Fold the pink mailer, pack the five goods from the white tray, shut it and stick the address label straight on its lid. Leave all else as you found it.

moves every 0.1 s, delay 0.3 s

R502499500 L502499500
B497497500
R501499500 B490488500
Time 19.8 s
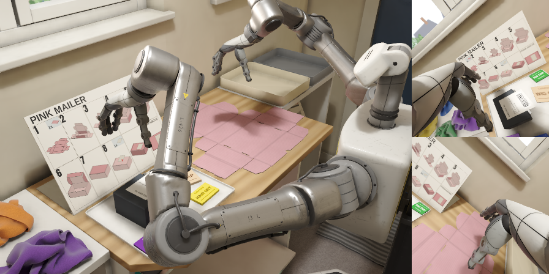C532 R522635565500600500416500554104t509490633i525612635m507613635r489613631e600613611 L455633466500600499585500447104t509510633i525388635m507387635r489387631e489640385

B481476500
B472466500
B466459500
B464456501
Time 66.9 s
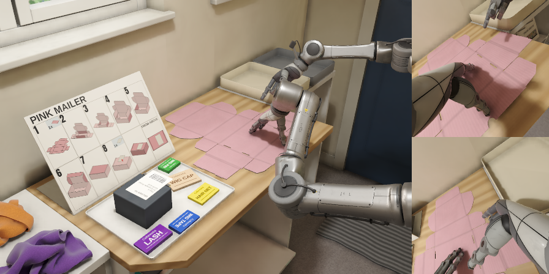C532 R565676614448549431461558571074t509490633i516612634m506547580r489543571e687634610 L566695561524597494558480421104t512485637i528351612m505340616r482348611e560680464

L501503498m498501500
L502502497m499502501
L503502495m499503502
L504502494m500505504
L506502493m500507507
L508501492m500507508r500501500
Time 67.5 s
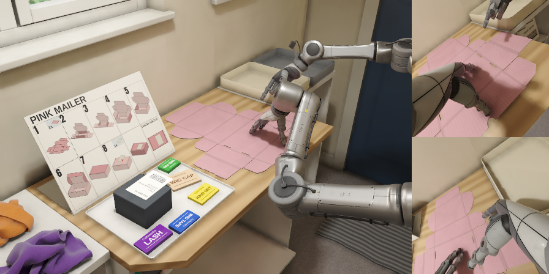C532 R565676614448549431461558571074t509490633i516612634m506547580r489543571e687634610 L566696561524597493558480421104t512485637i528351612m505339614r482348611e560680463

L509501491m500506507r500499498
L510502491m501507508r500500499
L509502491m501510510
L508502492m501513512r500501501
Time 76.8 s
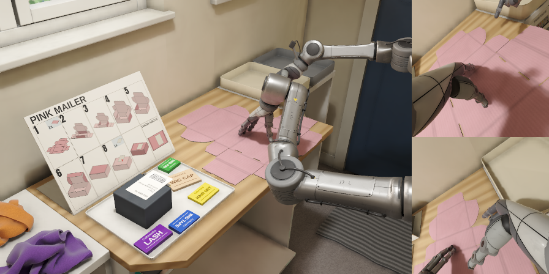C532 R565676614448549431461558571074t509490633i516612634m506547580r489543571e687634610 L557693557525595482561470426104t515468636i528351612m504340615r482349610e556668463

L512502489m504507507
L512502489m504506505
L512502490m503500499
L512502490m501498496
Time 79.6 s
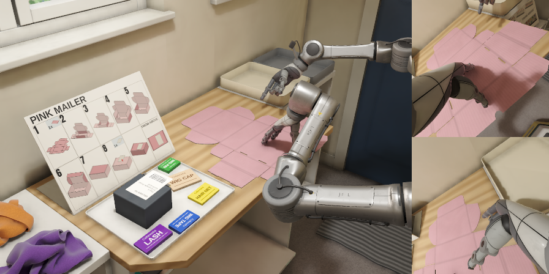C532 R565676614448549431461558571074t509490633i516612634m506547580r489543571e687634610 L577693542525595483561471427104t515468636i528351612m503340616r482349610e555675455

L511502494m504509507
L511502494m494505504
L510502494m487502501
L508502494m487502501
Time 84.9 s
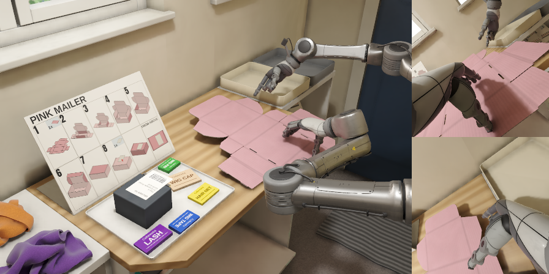C532 R558676623445549433464558573074t509490633i516612634m506547580r489543571e679637608 L586694551479595523565531431104t509510633i525388635m506388636r489386632e553670457

Lt500499500
hold
Lt500498500
hold
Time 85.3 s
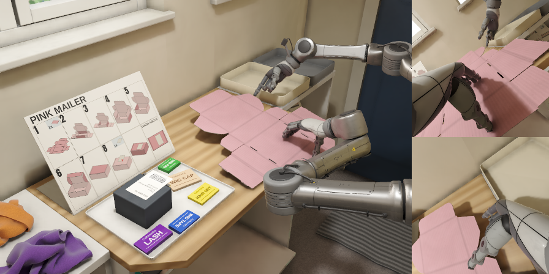C532 R558676623445549433464558573074t509490633i516612634m506547580r489543571e679637608 L586694551479595523565531431104t509510632i525388635m506388636r489386632e553670457

Lt500497501
Lt501495501
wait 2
R499501498
R499504497501501501500
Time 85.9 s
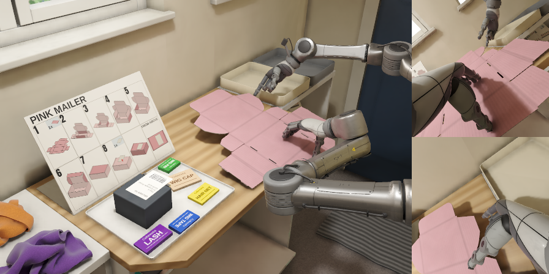C532 R558676623445549433464558573074t509490633i516612634m506547580r489543571e679637608 L586695551479595523565531431104t509510632i525388635m506388636r489386632e553670457

R498508495
R498509494 L500500500
R496511492
R494511490499500501500
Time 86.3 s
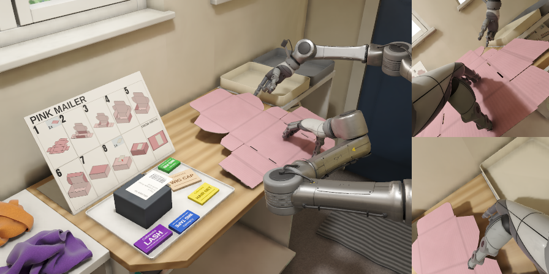C532 R558678622444549434464557573074t509490633i516612634m506547580r489543571e679638609 L586695551479595523565531431104t509508633i525388635m506388636r489386632e553670457

R493510489498500502500
R493509489
R491507488499500501500
R491506487
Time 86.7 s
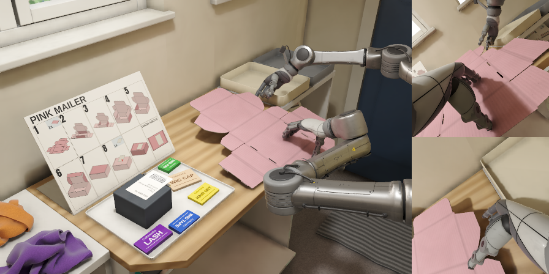C532 R555683618443547433463558572074t509490633i516612634m506547580r489543571e678641608 L586695551479595523565531431104t509508633i525388635m506388636r489386632e553670457

R492505489
R493503491
R494502493
R496501494
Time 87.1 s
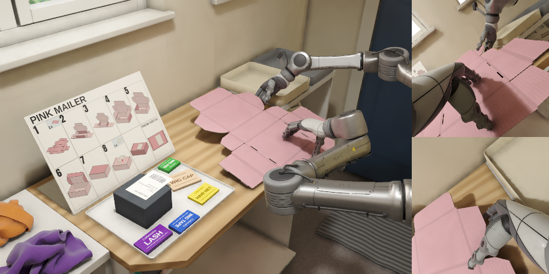C532 R552686614443547432463559572074t509490633i516612634m506547580r489543571e675642608 L586695551479595523565531431104t509508633i525388635m506388636r489386632e553670457

hold
hold
hold
hold
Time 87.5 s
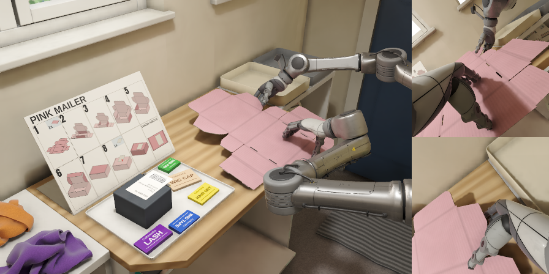C532 R550687612443547432463559572074t509490633i516612634m506547580r489543571e674643607 L586695551479595523565531431103t509507633i525388635m506388636r489386632e553670457

hold
L500499499499500500500
L499498499498500499500
L499496499497500498500
L500495499496500496500
R500498498 L500495499495500495500t500499500
L500495499494500495500t500501500
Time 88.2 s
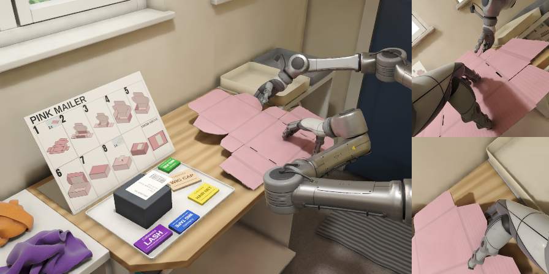C532 R550687612443547432463559572074t509490633i516612634m506547580r489543571e674643607 L586694551480596521565528430103t509507633i525388635m506388636r489386632e553669457

L500494499493500495500t499504500
L500494499493500494500
L499496499493500494500
L499498499493500494500
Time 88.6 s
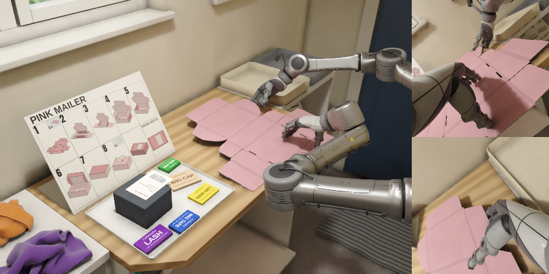C532 R550687612443547432463559572074t509490633i516612634m506547580r489543571e674643607 L586693550488598512567517428103t509507633i525388635m506388636r489386632e554666459

L499499500493500494500e500493503
L499499500494500494500
L500499500495500495500
L500499500496500496500
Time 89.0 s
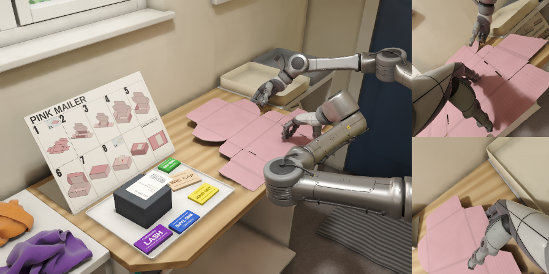C532 R550687612443547432463559572074t509490633i516612634m506547580r489543571e674643607 L586692550497600502568503427104t509510633i525388635m506388636r489386632e554664460

L500499499497500497500
L500499499498500498500
L500499499499500499500
hold
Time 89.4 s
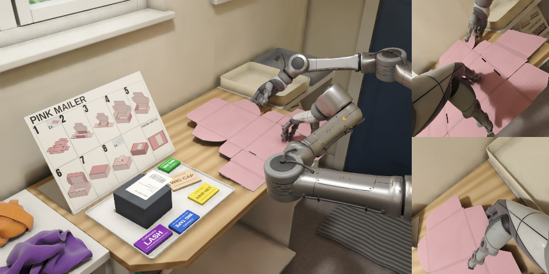C532 R550687612443547432463559572074t509490633i516612634m506547580r489543571e674642607 L586692550504600494568493427104t509510633i525388635m506388636r489386632e554662462

hold
Ri501500500 L500501499
L500504499
L501506498
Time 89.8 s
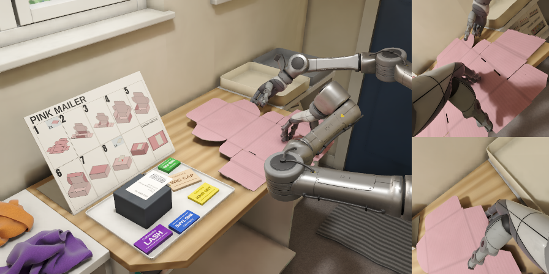C532 R550687612443547432463559572074t509490633i516612634m506547580r489543571e674642607 L586692550506600493568491427104t509510633i525388635m506388636r489386632e554662462

L501506498
L500506499
Ri500499500 L500505499
L500505499
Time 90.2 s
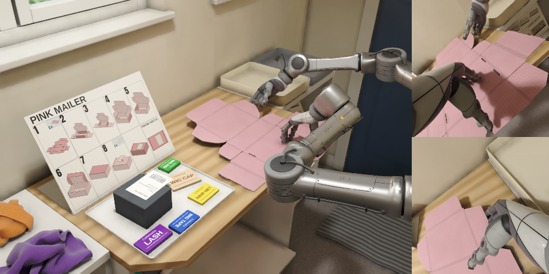C532 R550687612443547432463559572074t509490633i517613634m506547580r489543571e674643607 L586694550505600493568491427104t509510633i525388635m506386635r489386632e554664461

R500499499 L501506498
Ri500499500 L501507498
Ri500498501 L500508499m501501501
Ri500496501 L500508499
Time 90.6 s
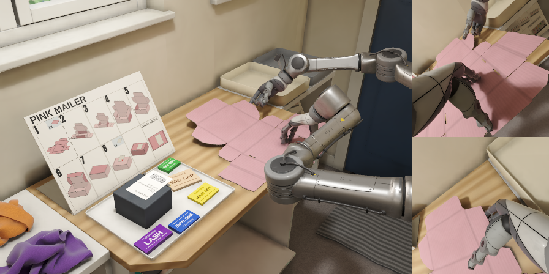C532 R550687612443547432463559572074t509489633i516612634m506547580r489543571e674643607 L586695550504600494568493427104t509510633i525388635m506387635r489386632e554664461

Ri500494501 L500509498
Ri501494502
Ri501495502 L500509498m501500502
Ri501494502
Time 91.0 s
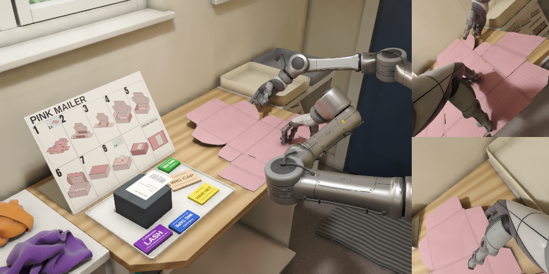C532 R550687612443547432463559572072t509489633i516609634m506547580r489543571e674643607 L586695551503600495568494427104t509510633i525388635m506387634r489386632e554665461

Ri500493501 L500510498m501500503
Ri500494501
hold
Ri500496501 L500510499
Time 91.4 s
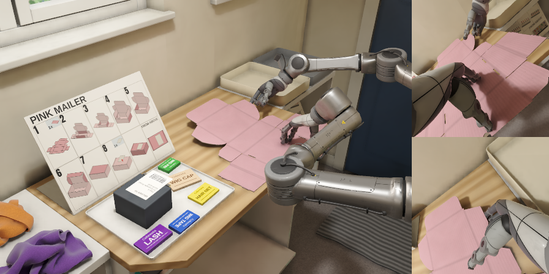C532 R550687612443547432463558572070t509489633i517605636m506547580r489543571e674643607 L586695551502600496568495427104t509510633i525388635m506388634r489386632e554665461

hold
Ri500495501
hold
Lm502499502
Ri501496501
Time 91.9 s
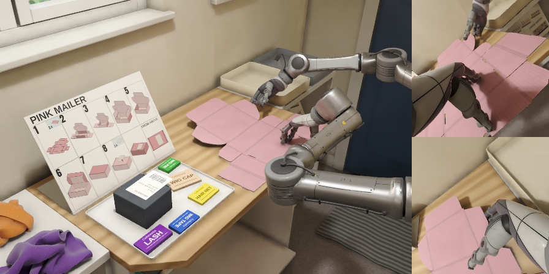C532 R550687612443547432463558572070t509490633i516604636m506547580r489543571e674643607 L586695551502600496568496427104t509510633i525388635m506388635r489386632e554665461

Ri501496501 Lm502498502
hold
hold
hold
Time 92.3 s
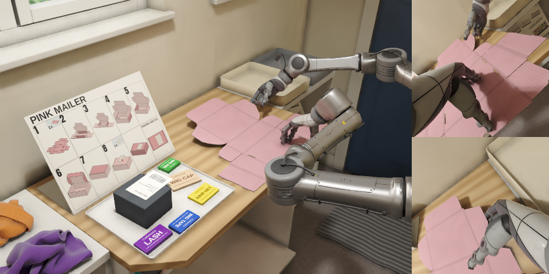C532 R550687612443547432463558572069t509490633i517602636m506547580r489543571e674643607 L586695551502600496568496427104t509510633i525388635m506388635r489386632e554665461

hold
hold
Lm501497502
hold
hold
Ri500497501 Lm502497502
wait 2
Ri500497500 Lm502496501
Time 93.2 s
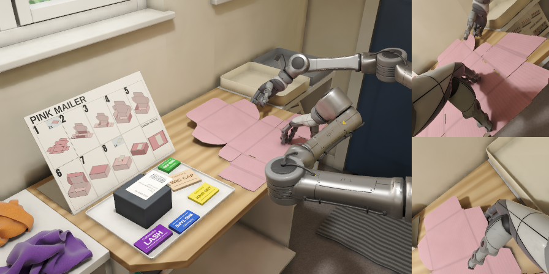C532 R550687612443547433463558572069t509490633i517602637m506547580r489543571e674643607 L586695551502600496568496427104t509510633i525388635m506388636r489386632e554665461

Ri500498500
Ri500499500
Ri501500500 L500510499
Ri501500500
Ri500499500 Lm502496500
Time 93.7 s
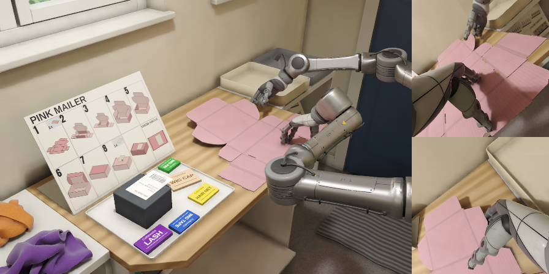C532 R550687612443547432463558572069t509490633i516602636m506547580r489543571e674643607 L586695551502600496569496427104t509510633i525388635m507388636r489386632e554665461

hold
L500510499496501496500
hold
Ri501498501 Lm502496501
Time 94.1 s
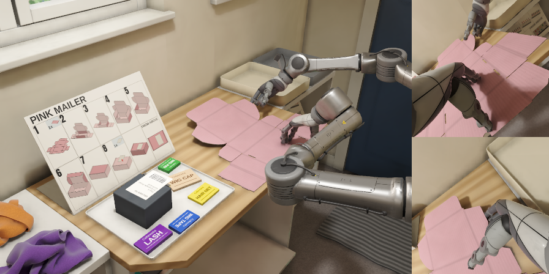C532 R550687612443547432463559572069t509490633i516603636m506547580r489543571e674643607 L586695551502600496569496427104t509510633i525388635m507388635r489386632e554665461

hold
Ri501497501
Lm502495501
hold
Ri501498500
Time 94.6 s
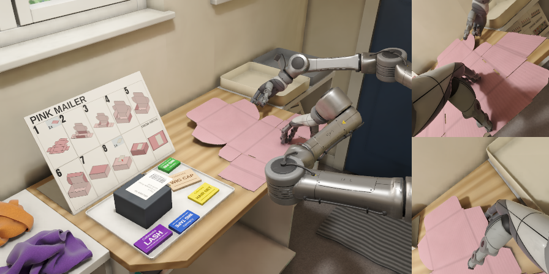C532 R550687612443547432463559572069t509490633i516603636m506547580r489543571e674643607 L586695551502600496568495427104t509510633i525388635m506388635r489386632e554665461

hold
Ri501499500
hold
hold
hold
Ri500498501
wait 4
Ri501498500
Ri501499500
Lm502494502
hold
hold
Ri500499500
Lm502494500
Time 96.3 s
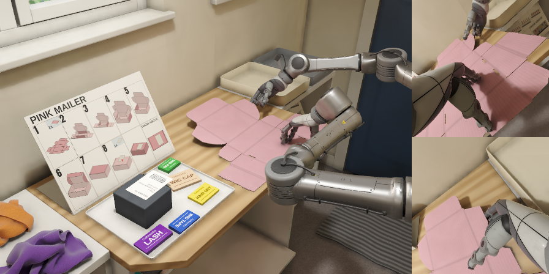C532 R550687612443547432463559572069t509490633i517603636m506547580r489543571e674643607 L586695550502600496568495427104t509510633i525388635m506387636r489386632e554665461

hold
hold
Ri500498501 Lm502494500
hold
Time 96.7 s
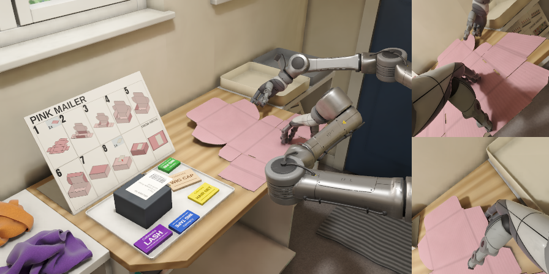C532 R550687612443547432463559572070t509490633i516604636m506547580r489543571e673643607 L586695550502600496568495427104t509510633i525388635m506387636r489386632e554665461

R499499499i501497501 Lm502494500
R496497496500498500500
R493494493501495501500
R495492493500495502500i501498500
R499490496499497504500
R503489498499498506500i500499500 Lm501499501
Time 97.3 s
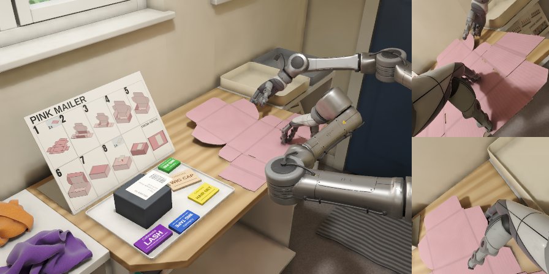C532 R549686611445547431460558571069t509490633i517603636m506547580r489543571e672643607 L586695551502600496568495427104t509510633i525388635m507385635r489386632e554665461

R505489499499498507500 Lm501500501
R506488499498498507500 L500510498m501501502
R506487498498498508500 Lm501502502
R507485497498498509500i501498501 Lm501503502
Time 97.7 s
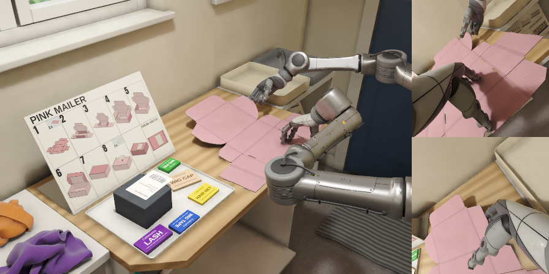C532 R550681610444541428454556569069t509490633i516603636m506547580r489543571e675645608 L586695551502600496568495427104t509510633i525388635m507383634r489386632e554665461

R509485496498498509500 Lm501504502
R509485495498497510500e515508503 Lm501505502
R509485494499497510500 Lm501506503
R510486493501498508500i501498500 Lm501506503
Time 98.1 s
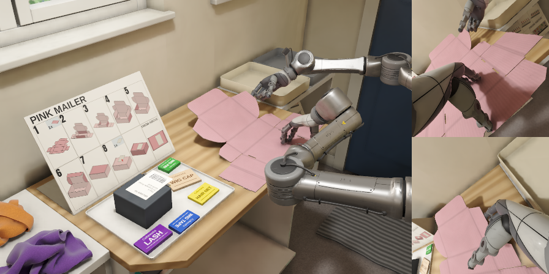C532 R553675609442532425445552565070t509490633i516604636m506547580r489543571e681648610 L586695551502600496568496427104t509510633i525388635m507383634r489386632e554665461

R510486491502498506500i502499500 Lm501507503
R511487490503498505500 Lm500508503
R511487491504498505500 Lm500509503
R512488490504498506500i502497501 L501510498m500509503
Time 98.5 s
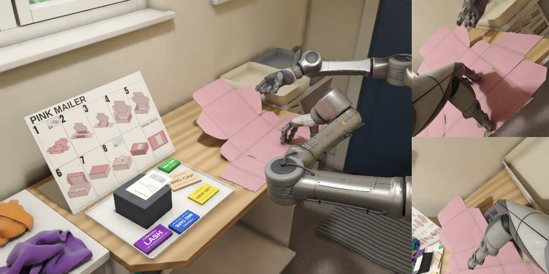C532 R557669606441526424437545564070t509490633i516605636m506547580r489543571e688649611 L586695551502600496568496427104t509510633i525388635m507383634r489386632e554665461

R512489490504498506500i502496501 Lm500510503
R513490490504498505500 Lm500511503
R514490489504497505500i501495501
R514491489504497505500i501495501 Lm501512503
